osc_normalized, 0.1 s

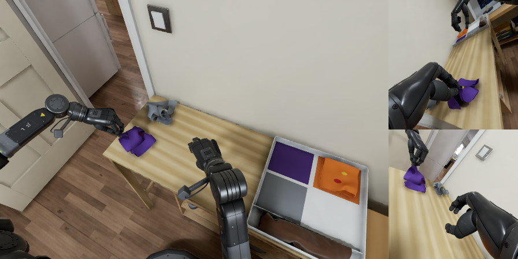R 469 53 993, 25 28 -93, 61 70 38, 33, tips 15 23 124, 24 71 125, 6 71 125, -10 40 66, -22 40 59. L 445 390 947, 16 -27 -95, -47 82 -31, 0, tips 13 -40 125, 24 -49 125, 6 -48 125, -10 -43 56, -22 -42 51. Base. Camera 182 -123 1613, 50 31 -81, 47 -88 -5

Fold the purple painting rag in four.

[0.000, 0.000, 0.000, 0.000, 0.000, 0.000, 0.31, 0.000, 0.000, 0.000, 0.000, 0.000, 0.000, 0.000, 0.000, 0.000, 0.000, 0.000, 0.000, 0.000, 0.000, 0.000, 0.003, -0.020, 0.040, 0.010, 0.003, 0.030, 1.00, 0.000, 0.000, 0.000, 0.000, 0.000, 0.000, 0.000, 0.000, 0.000, 0.000, 0.000, 0.000, 0.000, 0.000, 0.000, 0.000, 0.000, 0.000]
